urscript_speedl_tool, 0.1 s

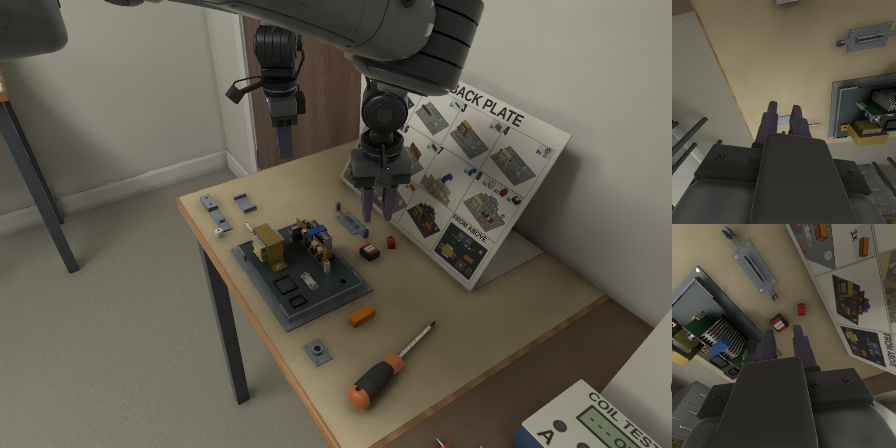R 75 540 698, -1 100 0, 99 1 15, 27. L -105 512 878, 0 100 0, 22 0 -98, 20. Base. Camera 630, 0 63 78, 100 0 0

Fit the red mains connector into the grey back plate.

speedl(in_tool([0.017, 0.078, 0.073, 0.02, -0.01, 0.33]), a=5) # right
rq_move(182) # right
speedl(in_tool([0.000, 0.000, 0.000, 0.00, 0.00, 0.00]), a=5) # left
rq_move(200) # left
set_base([0.000, 0.000, 0.00])
